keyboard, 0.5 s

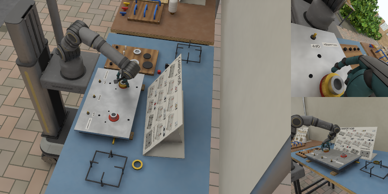R -81 1166 1103, 0 100 0, -34 0 94, 25, tips -5 13 104, 31 65 106, 5 37 60. Base. Camera 1229, 2 76 65, 100 -3 0

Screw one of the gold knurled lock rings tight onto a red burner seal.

> x22 thumb 11 8 2 index -8 -10 -1
